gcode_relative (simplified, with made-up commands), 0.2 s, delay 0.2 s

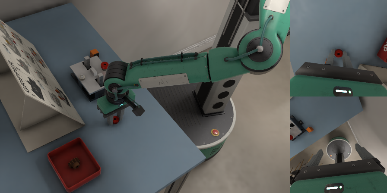R 495 -80 217, 0 0 -100, 0 -100 0, 110. L 547 399 16, 0 0 -100, 93 37 0, 26. Base. Camera 692 951 889, -24 -57 -79, -96 24 12

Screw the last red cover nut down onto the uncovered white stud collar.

T2 G91 G1 X2.5 Y-4.7 Z22.5 A0.0 B0.1 C2.5 S0.0
